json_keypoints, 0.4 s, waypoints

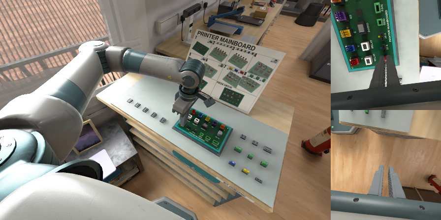R 544 -422 1087, 0 0 -100, 99 -16 0, 13. L 486 124 891, 0 0 -100, -99 17 0, 5. Base. Camera 124 33 1423, 56 28 -78, 45 -90 0
{"right": {"points": [544.5, -421.7, 1207.2, 527.7, -419.3, 1087.3, 560.3, -424.5, 1087.2]}, "left": {"points": [485.7, 123.8, 1011.3, 473.5, 126.4, 891.3, 497.8, 122.3, 891.3]}, "base": [0.0, 0.0, 0.000]}

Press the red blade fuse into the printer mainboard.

{"right": {"points": [543.6, -421.5, 1207.5, 526.9, -419.2, 1087.6, 559.4, -424.4, 1087.4]}, "left": {"points": [485.4, 123.0, 1011.5, 465.8, 127.1, 891.5, 505.0, 120.9, 891.4]}, "base": [0.0, 0.3, 0.000]}
